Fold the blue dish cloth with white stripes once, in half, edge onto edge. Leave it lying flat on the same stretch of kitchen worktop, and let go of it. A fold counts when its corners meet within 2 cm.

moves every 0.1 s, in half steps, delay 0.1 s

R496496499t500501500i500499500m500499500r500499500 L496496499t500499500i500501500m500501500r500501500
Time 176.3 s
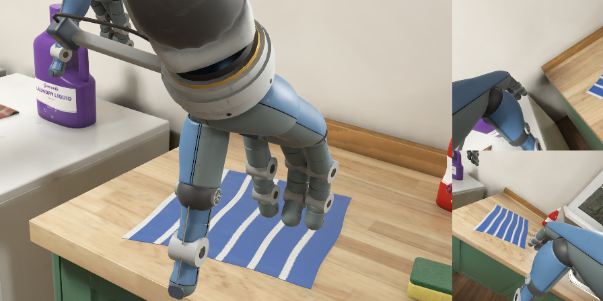C524 R507588388500600500555500584153t526483696i537667699m507668700r478668694e437432377 L437585542500600500445500416154t526517696i537333698m507332700r478331694e317469503

R504498513t500509502i500491501m500491500r500491500 L506498487t500491502i500509501m500509500r500509500
R514500535500498500500t500511502i500488501m500488500r500488500 L521502471500498500500t500489502i500513501m500512500r500512500
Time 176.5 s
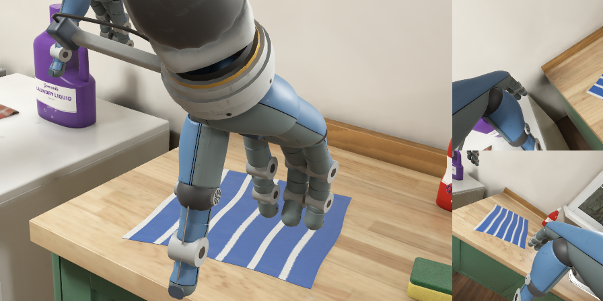C524 R507588388500600500555500584153t526485697i537663699m507665700r478666694e437432378 L437585542500600500445500416153t527515697i537336699m507335700r478334694e317469503

R526504559500496500500t500516501i500486500m500488500r500488500 L539506450500496498500t500484501i500514501m500512500r500512500
R535508579t500512500i500488500m500488500r500488500 L552510436500496498500t500488500i500512500m500512500r500512500
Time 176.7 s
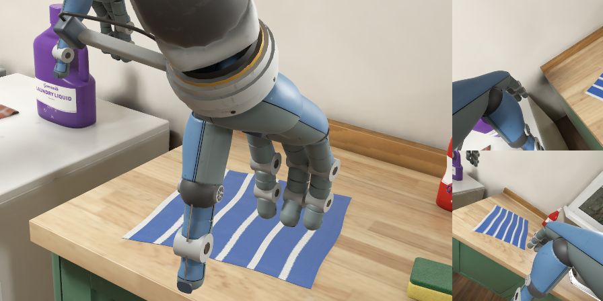C524 R509588393500600500554500584134t527495699i537654700m507656700r478657694e438434380 L439586539500600499446500416134t527505699i537347700m507344699r478343694e320470501

R541512592500494498500t500510499i500488500m500488500r500488500 L562512425500496498500t500491499i500511500m500512500r500512500
R545512601500494498500t500511500i500487500m500488500r500488500 L567516418500494498500t500489500i500511500m500512500r500512500
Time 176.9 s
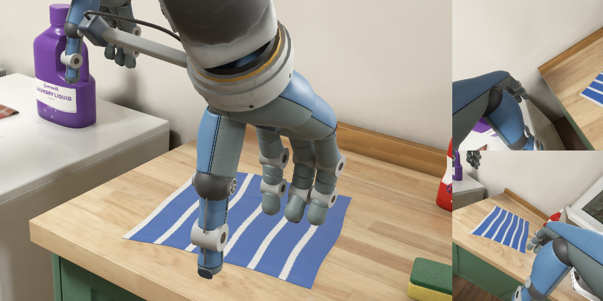C524 R512590400499600499553501585119t527502698i537646700m507649700r478649694e439436384 L445587533501600499447500415119t527498698i537354700m507352699r478351694e325470498

R548514608503492496500t500512500i500488500m500488500r500488500 L570518415500494498500t500488500i500512500m500512500r500512500
R549516614503492496500t500512500i500488500m500488500r500488500 L573522409498494498500t500488500i500511500m500512500r500512500
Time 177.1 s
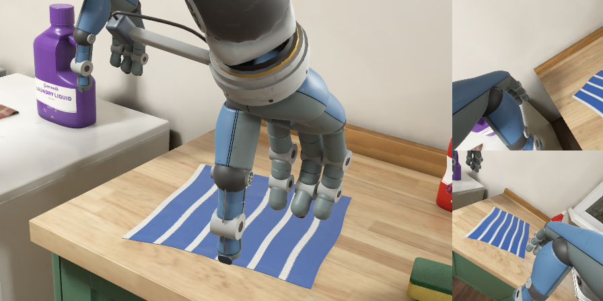C524 R517591408499600499551502586103t527510698i537637700m507641700r478641694e440439388 L451589526501600499449500414105t527491698i537361700m507359700r478358694e332472495

R551520616503492496500t500510500i500489500m500488500r500488500 L575526407499494496500t500490500i500511500m500512500r500512500
R552522619503492496500t500510500i500495500m500489500r500489500 L577530406499492496500t500490500i500505500m500511500r500511500
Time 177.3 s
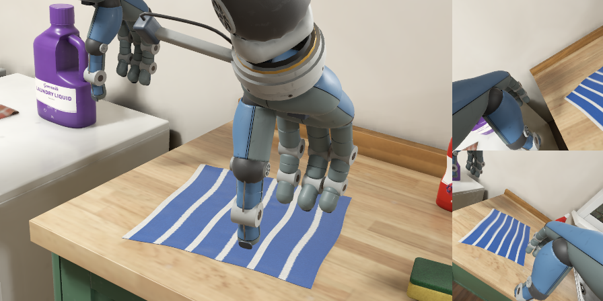C524 R521593418499600498549502587089t527516698i537630700m507633700r478633694e442443392 L457591519501600499450500413091t527484698i537368700m507367700r478366694e338474491

R551526616503492496500t500503500i500496500m500495500r500495500 L575532407499492496500t500492500i500505500m500505500r500505500
R551530614505492497500t500502500i500498500m500496500r500497500 L575534409499492496500t500498500i500504500m500504500r500503500
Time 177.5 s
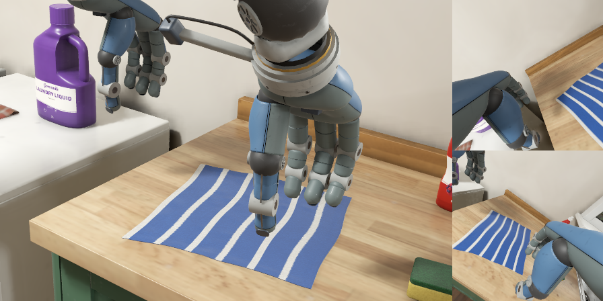C524 R526596428498600498547502588080t527521698i537628700m507628700r478628694e444447397 L464594511502600499453500412081t527478698i537371700m507372700r478372694e345477486

R549532606505492497500t500503500 L568538412499492496500t500498500e576578460
R543534601505492497500t500502500 L565540420499492496500t500498500m500502500e567598477
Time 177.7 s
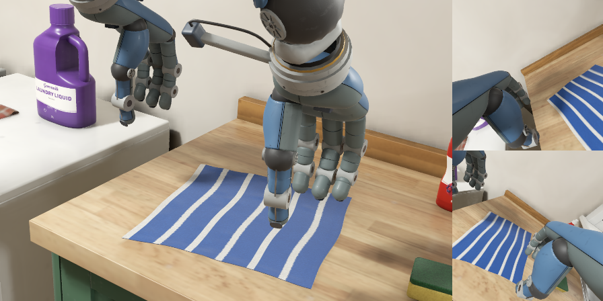C524 R530599437498600498545502589079t527521698i537626700m507626700r478627694e447452401 L470597504503600498455500411078t527478698i537374700m507374700r478372694e351482481

R541534590505492495500t500507500i500496500m500497500 L557542427499492496500t500498500r500501500e556612492
R536536585503492494500t500501500i500499500m500499500 L552542434499494496500e552612491
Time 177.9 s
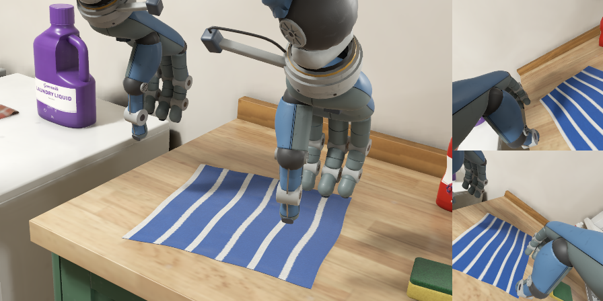C524 R534602445498600498543502590076t527524698i537626700m507625700r478627694e450458405 L476601497503600498458500409076t527476698i537374700m507374700r478373694e356489480

R532536575503494494500m500501500 L544542443499494494500e549602484
R527536566503494496500 L539542448499494494500e544598481
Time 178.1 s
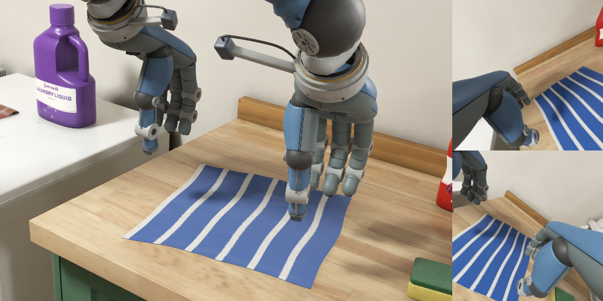C524 R537606451499600498540502591074t527525698i537625700m507625700r478627694e452463408 L480605492504600498459500409076t527476698i537374700m507374700r478373694e359496479

R523534555505494497500i500501500m500501500 L534540455499494496500e538594478
R520530546505494497500 L529538460499496496500e536596482
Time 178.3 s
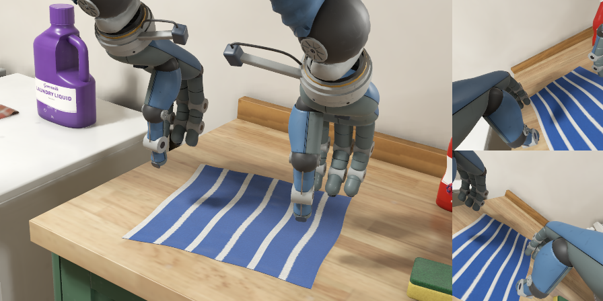C524 R539609456499600498539502592075t527524698i537625700m507626700r478627694e454467410 L483608488505600498461500408076t527476698i537374700m507374700r478373694e362503478

R516526537 L522534469499496496500e529584483
R513524531503496496500 L517530474499496496500e526570480
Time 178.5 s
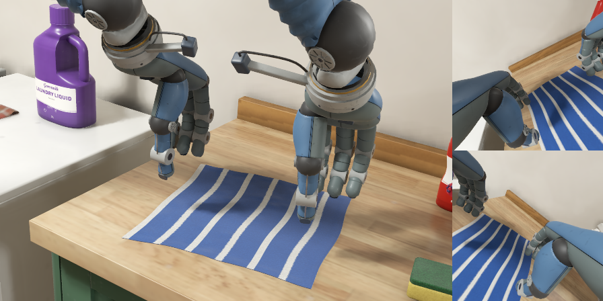C524 R541612460499600499537501593076t527524698i537625700m507626700r478627694e456471411 L486611486505600498462500407076t527476698i537374700m507374700r478373694e364509477

R509516520 L509520481e522548479
Le515532484
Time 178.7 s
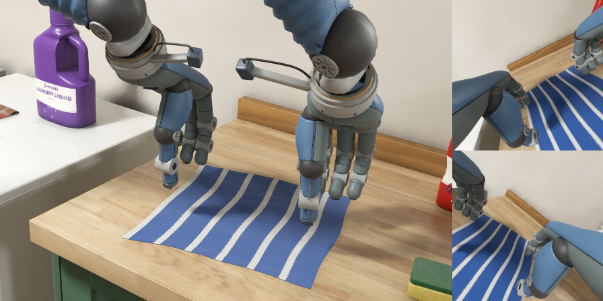C524 R542614462499600499536501593076t527524698i537625700m507626700r478627694e457473412 L488614484506600497463500407076t527476698i537374700m507374700r478373694e365512476

R500500502 L499500496
hold
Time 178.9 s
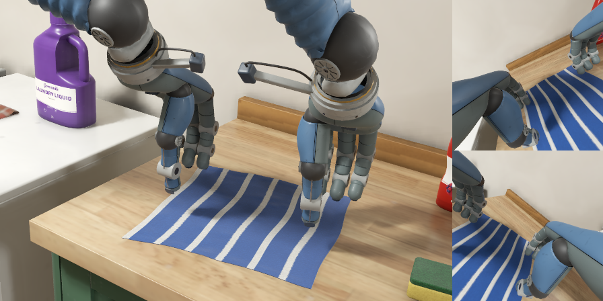C524 R543614463500600499536501593076t527524698i537625700m507626700r478627694e458474412 L488615483506600497464500407076t527476698i537374700m507374700r478373694e366512475

hold
hold
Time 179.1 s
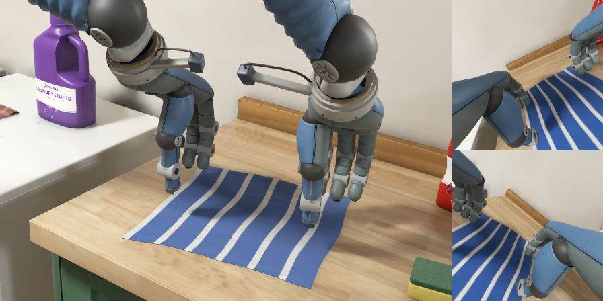C524 R543614463500600500536500593076t527524698i537625700m507626700r478627694e458473412 L488614483507600497463500407076t527476698i537374700m507374700r478373694e365512475

hold
hold
R496494499 L494494499
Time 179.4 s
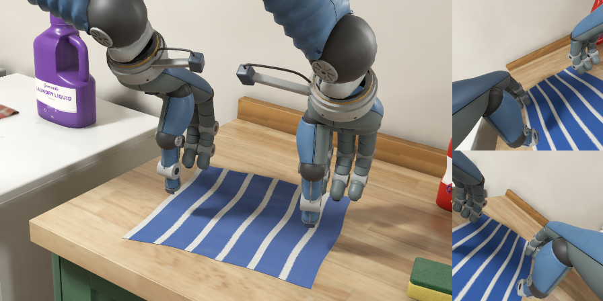C524 R543615463500600500536500593076t527524698i537625700m507626700r478627694e458473412 L488615483507600497463500407076t527476698i537374700m507374700r478373694e365512475

R494492499 L492492499
R494490499
hold
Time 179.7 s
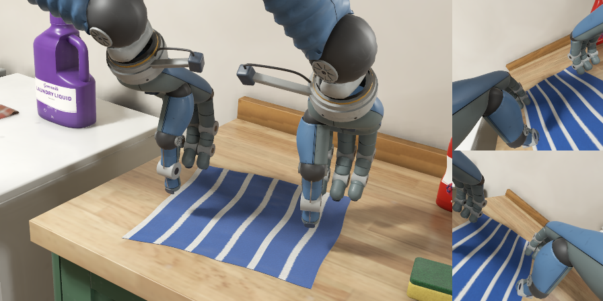C524 R543614463500600500536500593076t527524698i537625700m507626700r478627694e457473412 L488614483507600497463500407076t527476698i537374700m507374700r478373694e365512476

hold
hold
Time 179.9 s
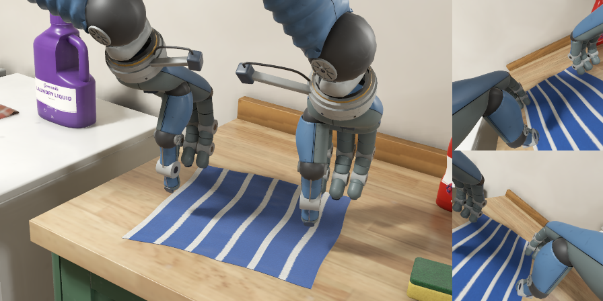C524 R542614463500600500536500593076t527524698i537625700m507626700r478627694e457473412 L488614483507600497463500407076t527476698i537374700m507374700r478373694e365512476

R496506497t500503500i500498500m500497500r500497500 L496506499t500498500i500503500m500503500r500503500
R498514498t500505500i500495500m500495500r500495500 L498514500t500496500i500505500m500505500r500505500
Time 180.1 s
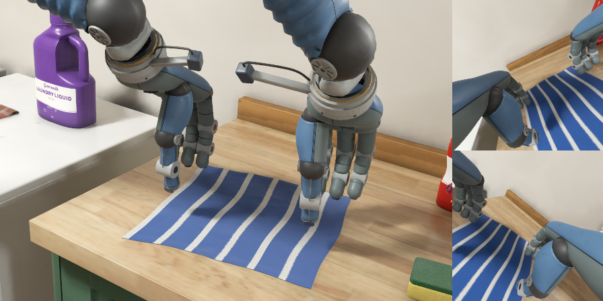C524 R542614463500600500536500593076t527524698i537625700m507626700r478627694e457473412 L488614483507600497463500407076t527476698i537374700m507374700r478373694e365512476

R498522498m500495500r500495500 L498522500t500496500i500505500m500505500r500505500e514544488
R498524498t500504500i500495500m500495500r500495500 L498526500t500496500i500506500m500505500r500505500e514550490
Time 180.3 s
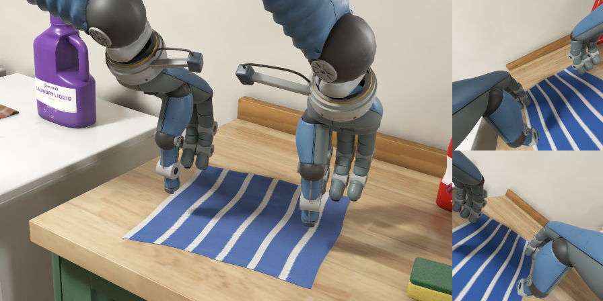C524 R543615463500600500536500593069t527527698i537622700m507622700r478624694e458474412 L488616483507600497463500407070t527474698i537378700m507378700r478377694e366514476

R498524498t500504500i500495500m500495500r500495500 L498524500t499496500m500504500r500505500e514550490
R498522498t500504500 L496526497t499496500e512552492
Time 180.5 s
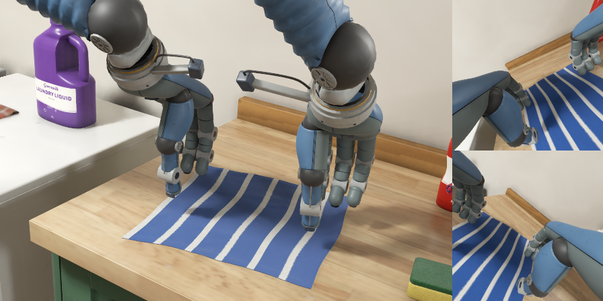C524 R543618463500600500536500593064t527529698i537620700m507620700r478621694e459476412 L488618484506600497463500407065t527471698i537381700m507381700r478379694e366516476

R498522498t500501500i500499500m500499500 L496524497502500500500t499500500i500501500m499500500e508550489
R498522498t500506499i500497499m500498499 L496524497t500497500i500503500m500501500e508554489
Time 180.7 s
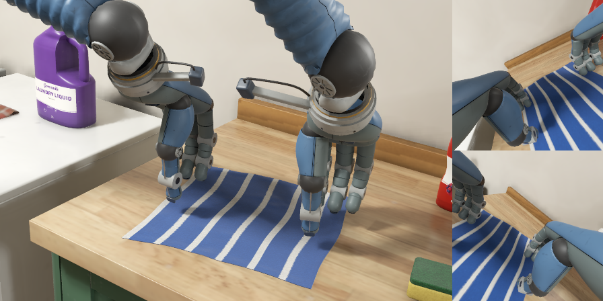C524 R543620463500600500536500593059t527531698i537617700m507617700r478618694e460477412 L488620483506600497463500407061t526469698i537383700m507383700r478382694e366519476

R496522497t500501500i500499500m500499500 L496522499t500498500i500501500e513548486
R498518498t500504499i500497500m500498500 L498518500t500496500i500502500e511542486
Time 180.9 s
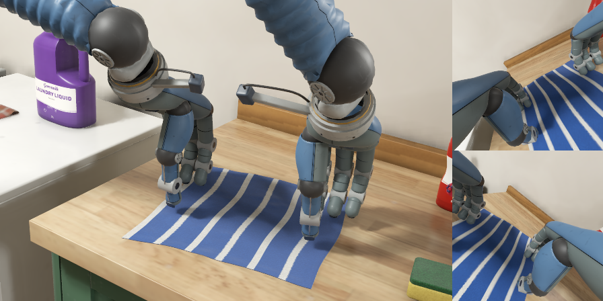C524 R543622463500600500536500593056t527534698i537616699m507616699r478618694e461479413 L488623483506600498463500407060t526469698i537384700m507383699r478382694e366522476

R496512497t499499500i500501500m500501500 L496512499t500499500i500499500e508532487
R496508499i500501500m500501500 L496508497e510530492
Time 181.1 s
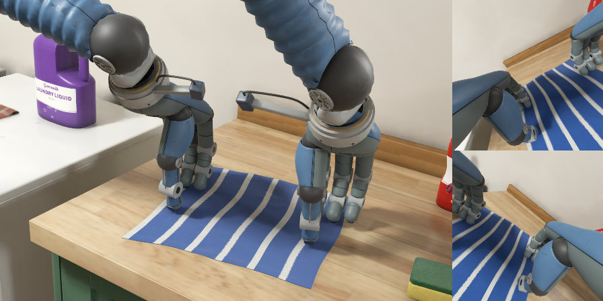C524 R543624463500600500536500593054t527535698i537615699m507616699r478618694e462480413 L488624484506600498464500407057t526467698i537385700m507383699r478382694e366523476

L494504497
R496500499
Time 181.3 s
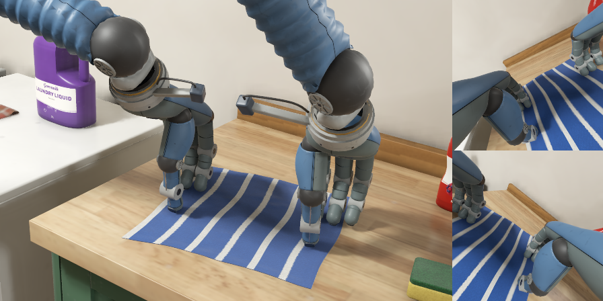C524 R543625462500600500536500593056t526534698i537615699m507616699r478618694e462480413 L488625484506600498464501407057t526466698i537384700m507384699r478382694e366524476

Rt500498501i500502501 Lt500501500
Lm499499501
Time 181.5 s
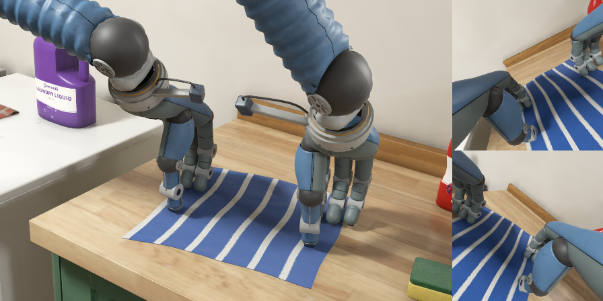C524 R543625463500600500536500593056t526534698i537616699m507617699r478618694e462480413 L488625484506600498464501407057t526466698i537384700m507384699r478382694e366524476

hold
Ri501502500 Lt500501500
Rt500505500i500495500m500496500r500495500 Lt500495500i500506500m500504501r500505500
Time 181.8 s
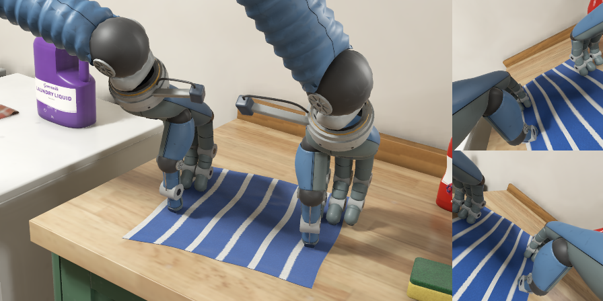C524 R543625463500600500536500593056t526534698i537616700m507617699r478618694e462480413 L488625484506600498463501407057t526467698i537384700m507384699r478382694e366524476

hold
Rt500505500i500495500m500495500r500495500 Li500506500m500505500r500505500
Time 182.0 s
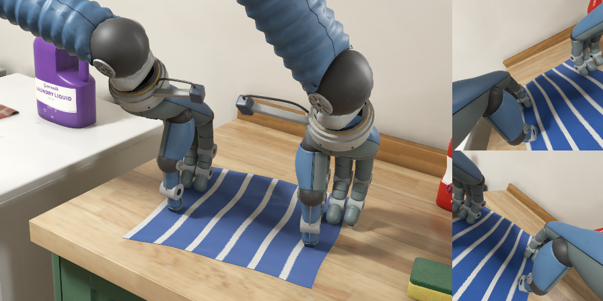C524 R543625463500600500536500593051t526536698i537613700m507614699r478614694e462480413 L488625484506600499463501407050t526464698i537388700m507387699r478386694e366524476

Rt500505500i500494500m500496500r500495500 Lt500496500i500506500m500505500r500505500
Rt500505500i500494500m500496500r500495500 Lt500496500i500506500m500505500r500505500
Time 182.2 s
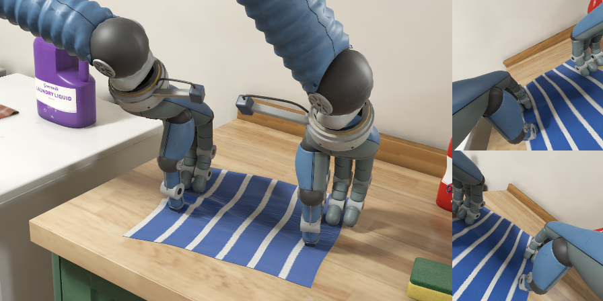C524 R543625462500600500536500593047t526537698i537610700m507611699r478612694e462480413 L488625484506600498463501407046t526462698i537391700m507389699r478389694e366524476

Rt500506499i500495500m500496500r500495500 Lt500496500i500506500r500505500
Rt500506500i500494500m500496501r500495500 Lt500495500i500506500m500504501r500505500
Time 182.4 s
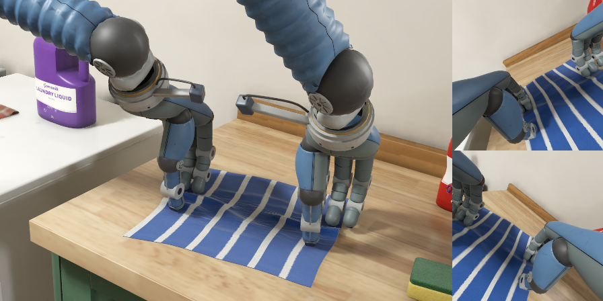C524 R543625462500600500536500593043t526539699i537607700m507609699r478609694e462480413 L488625483506600498463500407042t526461698i537394700m507392699r478391694e366524476

Rt500506500i500494500m500496501r500495500 Lt500495500i500506500m500504501r500505500
Rt500505500i500494500m500495500r500495500 Lt500495500i500506500m500504501r500505500
